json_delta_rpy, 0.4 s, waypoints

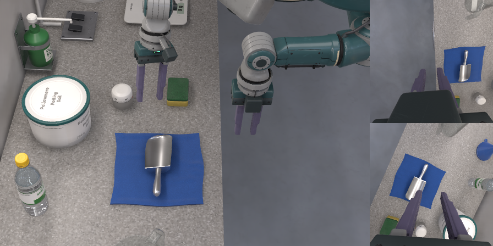R 454 -5 304, 23 12 -96, 89 -42 16, 38. L 385 235 336, 0 0 -100, 74 -68 0, 22. Camera 1048 695 1278, -46 -45 -76, -72 69 3

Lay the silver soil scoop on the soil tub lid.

{"right": {"position": {"x": 8.4, "y": 39.9, "z": -0.5}, "rotation": {"roll": 2.9, "pitch": -0.3, "yaw": -18.5}}, "left": {"position": {"x": 0.0, "y": -0.1, "z": 0.1}}}
